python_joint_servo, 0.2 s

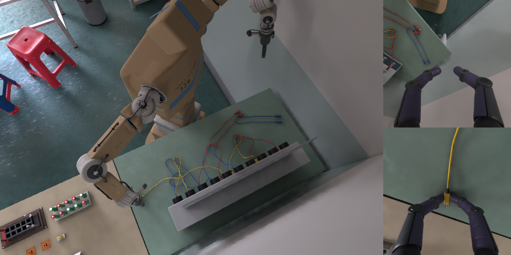R joints 84 106 -134 96 -40 -3 94, 79 -610 817, 0 0 -100, 96 -29 0, 8, tips 0 -13 147, 0 12 147. L joints 147 39 -123 121 -74 27 90, 364 299 1172, 20 6 -98, -26 97 0, 24, tips 0 21 146, 0 -20 146. Torso joints 576. Base. Camera 357 -555 2144, -14 31 -94, 90 43 1
right.servo_j([1.469, 1.853, -2.340, 1.678, -0.700, -0.056, 1.649])
right.gripper.move(0.008)
right.move_thumb(0.000, -0.013, 0.147)
right.move_index(0.000, 0.012, 0.147)
left.servo_j([2.570, 0.678, -2.152, 2.113, -1.286, 0.466, 1.572])
left.gripper.move(0.024)
left.move_thumb(0.000, 0.021, 0.146)
left.move_index(0.000, -0.020, 0.146)
torso.move(0.576)
base.move(0.000, 0.000, 0.000)

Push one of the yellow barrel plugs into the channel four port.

right.servo_j([1.389, 1.877, -2.235, 1.717, -0.725, -0.058, 1.656])
right.gripper.move(0.000)
right.move_thumb(0.000, 0.013, 0.131)
right.move_index(0.000, -0.025, 0.122)
left.servo_j([2.571, 0.679, -2.152, 2.114, -1.286, 0.467, 1.572])
left.move_index(0.000, -0.019, 0.146)
